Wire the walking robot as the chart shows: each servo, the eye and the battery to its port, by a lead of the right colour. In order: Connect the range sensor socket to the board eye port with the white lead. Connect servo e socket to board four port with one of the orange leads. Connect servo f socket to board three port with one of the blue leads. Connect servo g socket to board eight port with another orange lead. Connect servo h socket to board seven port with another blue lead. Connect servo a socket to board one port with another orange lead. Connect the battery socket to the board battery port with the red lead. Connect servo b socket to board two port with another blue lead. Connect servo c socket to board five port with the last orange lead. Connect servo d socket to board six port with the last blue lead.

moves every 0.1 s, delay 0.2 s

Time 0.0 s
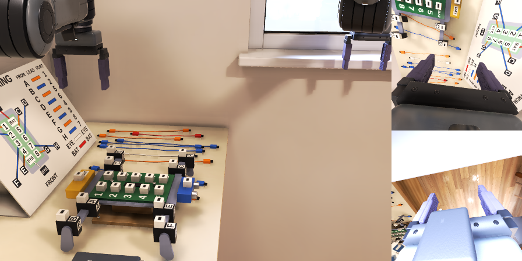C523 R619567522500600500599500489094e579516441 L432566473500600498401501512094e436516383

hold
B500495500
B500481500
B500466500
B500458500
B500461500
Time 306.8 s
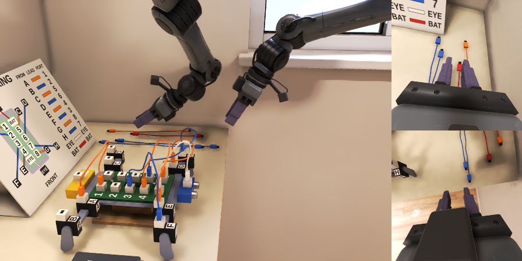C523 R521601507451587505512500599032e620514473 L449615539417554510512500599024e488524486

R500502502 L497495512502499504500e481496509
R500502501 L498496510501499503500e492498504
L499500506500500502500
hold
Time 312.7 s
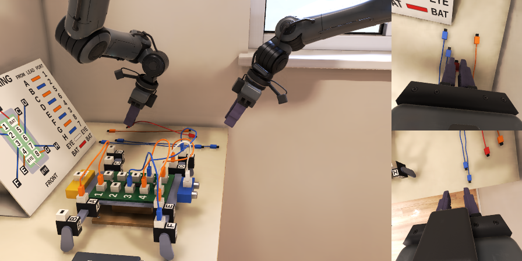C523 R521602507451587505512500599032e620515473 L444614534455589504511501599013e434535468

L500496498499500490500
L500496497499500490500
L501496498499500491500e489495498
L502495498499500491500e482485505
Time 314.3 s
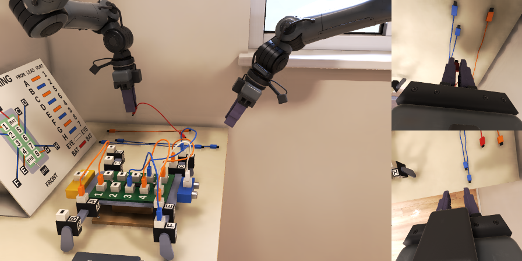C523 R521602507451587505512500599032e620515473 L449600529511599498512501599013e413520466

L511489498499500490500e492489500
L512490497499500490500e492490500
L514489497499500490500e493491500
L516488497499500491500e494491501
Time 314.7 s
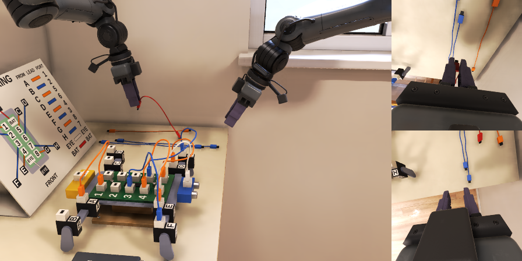C523 R521602507451587506512500599032e620515473 L453595529525597496512501599013e408515466

L518488497499500491500e494492501
L518489496499501490500e494492500
L518489496499500491500e495492501
L519488497499500493500e496492502
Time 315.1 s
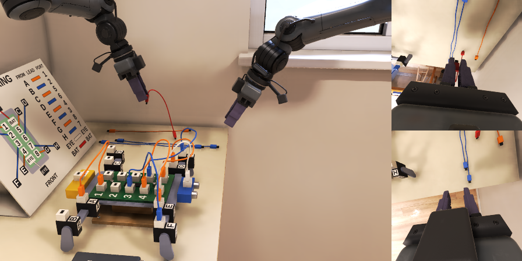C523 R521602507451587505512500599032e620515473 L460590527538592495512500599013e405511466

L522487497
L525486497e500493506
L526485497e500490508
L524485497
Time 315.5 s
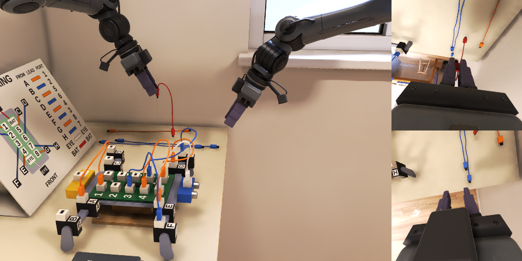C523 R521602507451587505512500599032e620515473 L469585526547588494513500599013e404508467

L522486497
L521486498e503496507
L517486495
L513486489e496492500
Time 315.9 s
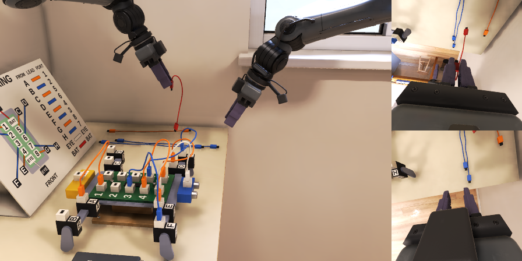C523 R521602507451587505512500599032e620515473 L479578524547588494513500599013e405506470

L510486482
L507486478
L504488476
L502489478
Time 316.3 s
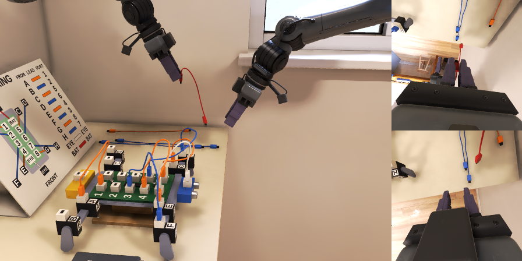C523 R521602507451587506512500599032e620515473 L486572520547588494513500599013e404503470

L501492484
L501495491
L501497496
L500499499
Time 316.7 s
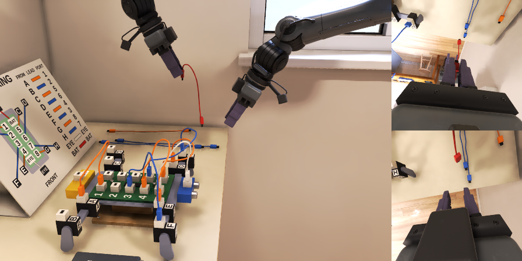C523 R521602507451587505512500599032e620515473 L487567511547588494513500599013e399500466

hold
hold
hold
hold
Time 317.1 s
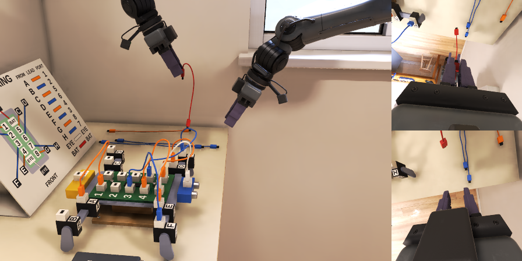C523 R521602507451587505512500599032e620515473 L487567509547588493513500599013e399500466

hold
hold
hold
hold
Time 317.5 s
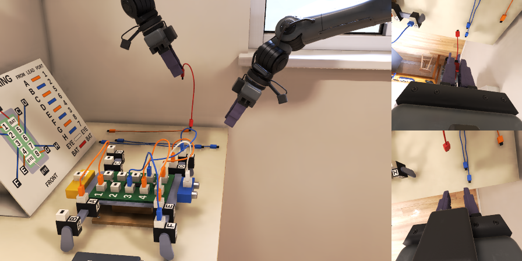C523 R521602507451587505512500599032e620515473 L487567510547588493513500599013e399500466

hold
hold
hold
hold
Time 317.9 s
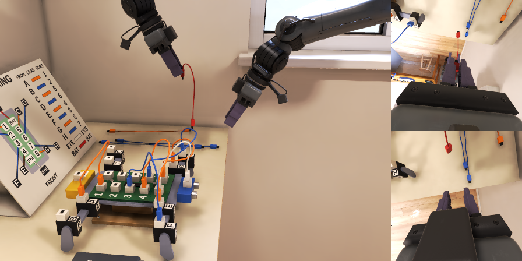C523 R521602507451587505512500599032e620515473 L487567510547588493513500599013e399500466

hold
hold
hold
hold
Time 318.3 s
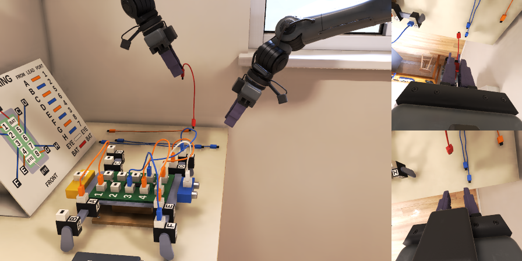C523 R521602507451587505512500599032e620515473 L487567510547588493513500599013e399500466

hold
hold
hold
hold
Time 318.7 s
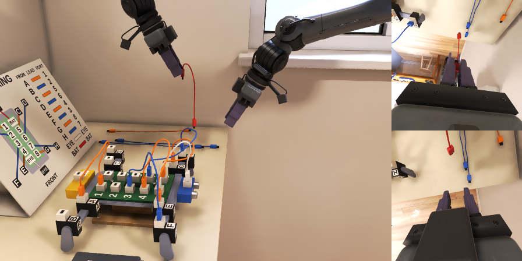C523 R521602507451587505512500599032e620515473 L487567510547588493513500599013e399500466

hold
hold
hold
hold
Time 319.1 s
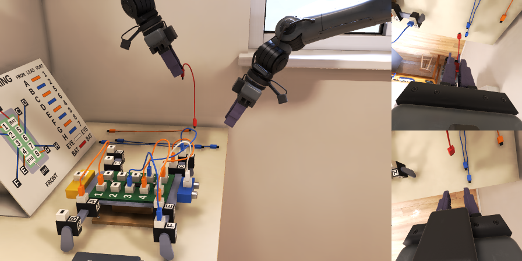C523 R521602507451587505512500599032e620515473 L487567510547588493513500599013e399500466

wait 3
R499500501500499500500
R499501502500497501500
R499501505500496501500
R498501507500494500500
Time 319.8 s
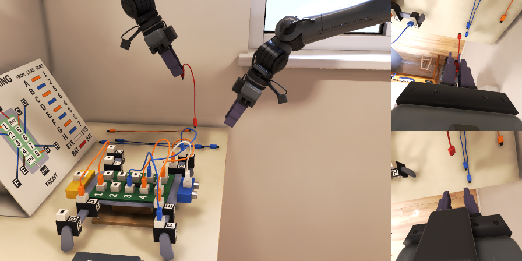C523 R521602507451587505511500599032e619515473 L487567509547588493513500599013e399500466

R495501508500493500500
R493501508500492501500
R492502507499491501500
R490502506499491500500
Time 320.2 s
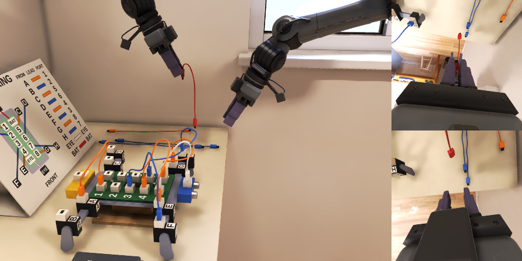C523 R520603510450586501503501600032e616514475 L487567510547588494513500599013e399500466

R488502505500492500500
R487502503500492501500
R487501502499491501500
R486500502499491501500
